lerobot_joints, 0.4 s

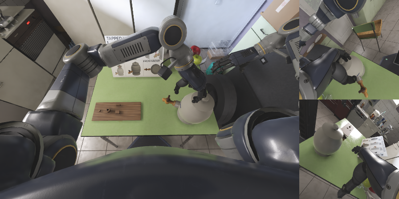R joints 71 86 -83 55 120 -102 -101, 440 -450 262, 0 0 -100, -1 100 0, 96, tips 15 -29 113, 21 123 113, 4 124 114, -12 124 111, -29 119 90. L joints -4 85 -71 88 103 -77 -28, 282 -166 330, -4 1 -100, 50 87 -1, 60, tips 15 -9 124, 24 -84 126, 6 -85 126, -10 -41 66, -21 -39 60. Torso joints 610. Base. Camera 96 -6 690, 44 -2 -90, -6 -100 0
{"right_j1.pos": 70.9, "right_j2.pos": 86.3, "right_j3.pos": -83.0, "right_j4.pos": 55.5, "right_j5.pos": 119.5, "right_j6.pos": -102.4, "right_j7.pos": -101.3, "right_grip.pos": 100, "right_thumb_x.pos": 14.9, "right_thumb_y.pos": -29.2, "right_thumb_z.pos": 113.1, "right_index_x.pos": 21.3, "right_index_y.pos": 122.7, "right_index_z.pos": 112.7, "right_middle_x.pos": 4.3, "right_middle_y.pos": 123.7, "right_middle_z.pos": 114.3, "right_ring_x.pos": -12.3, "right_ring_y.pos": 123.8, "right_ring_z.pos": 110.6, "right_little_x.pos": -29.0, "right_little_y.pos": 119.5, "right_little_z.pos": 90.0, "left_j1.pos": -4.3, "left_j2.pos": 84.6, "left_j3.pos": -70.5, "left_j4.pos": 88.1, "left_j5.pos": 103.3, "left_j6.pos": -77.0, "left_j7.pos": -27.6, "left_grip.pos": 63, "left_thumb_x.pos": 14.9, "left_thumb_y.pos": -9.1, "left_thumb_z.pos": 124.4, "left_index_x.pos": 23.8, "left_index_y.pos": -83.8, "left_index_z.pos": 125.6, "left_middle_x.pos": 6.0, "left_middle_y.pos": -84.5, "left_middle_z.pos": 125.5, "left_ring_x.pos": -9.8, "left_ring_y.pos": -40.6, "left_ring_z.pos": 65.6, "left_little_x.pos": -21.0, "left_little_y.pos": -39.1, "left_little_z.pos": 59.6, "t1.pos": 610.2, "forward.pos": 0.0, "left.pos": 0.0, "turn_left.pos": 0.0}

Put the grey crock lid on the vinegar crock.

{"done": true}
